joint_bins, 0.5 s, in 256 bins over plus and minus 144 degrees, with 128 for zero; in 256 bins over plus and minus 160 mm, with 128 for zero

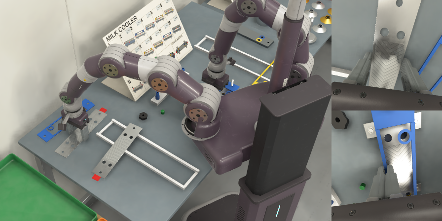R joints -39 14 38 114 0 13 -76, 282 -8 71, 1 1 -100, -90 -43 -1, 5. L joints 46 54 19 70 0 37 -105, 396 531 12, 0 0 -100, 86 51 0, 58. Torso joints 753. Base. Camera -832 794 1445, 60 -32 -73, -46 -89 0

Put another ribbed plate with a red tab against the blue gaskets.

128 129 129 128 128 127 128 0 128 126 128 129 128 129 128 130 128 128 128 128
